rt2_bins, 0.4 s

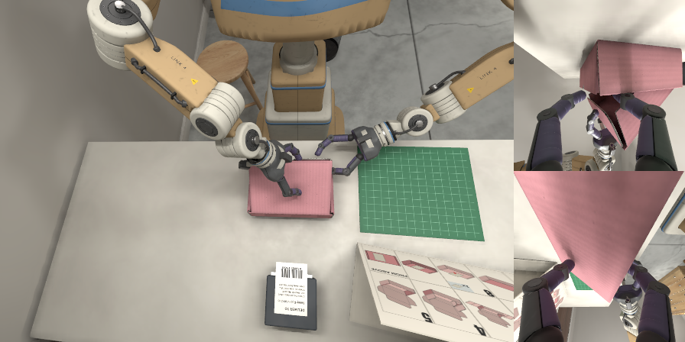R 437 10 926, -4 45 -89, -100 -1 3, 74, tips 0 -46 146, 0 44 147. L 379 80 873, 33 -88 -36, 94 34 1, 40, tips 0 29 146, 0 -28 146. Base. Camera 659 20 1573, -33 -16 -93, -8 99 -15

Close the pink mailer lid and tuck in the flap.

0 129 128 127 127 134 127 135 128 128 128 128 128 128 128 128 128 128 128 128 174 128 128 128 128 128 128 128 128 128
